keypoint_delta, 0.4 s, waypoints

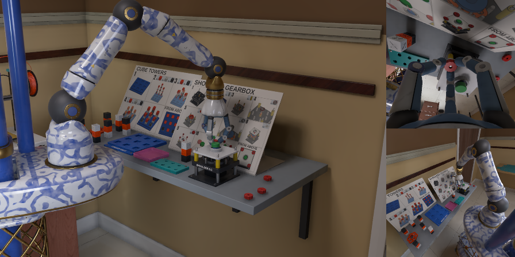R 75 476 1470, 0 100 0, 62 0 -78, 21, tips 0 -18 146, 16 9 146, -16 9 146. Base. Camera 583, 0 28 96, 100 0 0

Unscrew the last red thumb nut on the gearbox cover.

R500499500501501469502500532t500510495i486492493m514493493 B500500500
